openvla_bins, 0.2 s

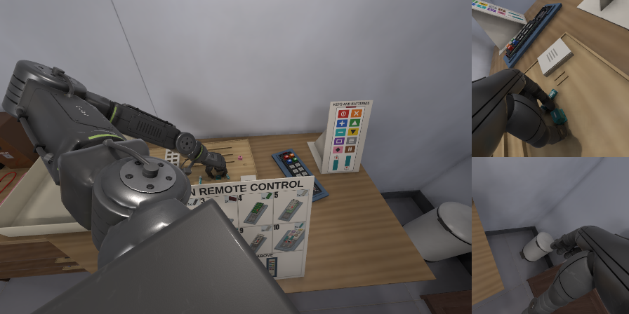R 458 91 212, 0 65 76, 80 -46 39, 81, tips 13 -10 103, 18 89 104, 3 89 105, -11 90 102, -24 88 86. L -68 70 698, 0 65 76, -99 11 -10, 15, tips 13 -20 104, 13 -58 105, 6 -37 62, -8 -34 55, -18 -33 50. Base. Head 53 49. Camera 600, 0 -65 -76

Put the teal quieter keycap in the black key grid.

128 128 128 128 128 128 255 128 128 128 128 128 128 128 128 128 128 128 128 128 128 128 128 128 128 128 128 128 26 128 124 128 128 131 128 128 128 128 128 128 128 128 128 128 128 128 128 128 128
